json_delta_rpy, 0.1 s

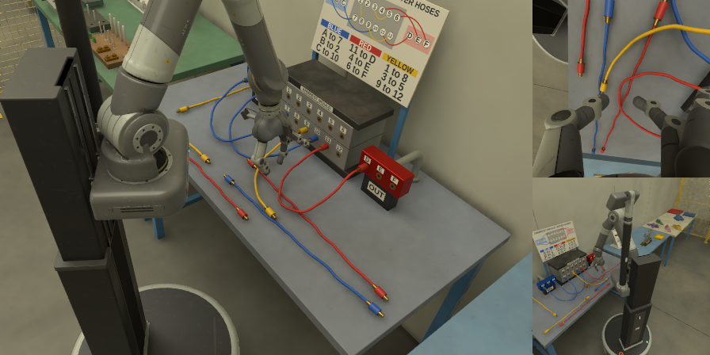R 402 190 150, 10 -8 -99, 72 69 2, 40, tips 0 -33 176, 30 123 159, 0 31 178, -30 123 158. Base. Camera 228 -830 1026, 11 73 -67, 99 -11 5

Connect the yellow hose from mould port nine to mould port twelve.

{"arm": {"position": {"x": -4.6, "y": -10.2, "z": -13.6}, "rotation": {"roll": -0.1, "pitch": 0.3, "yaw": -3.7}, "grip": 0.27}}
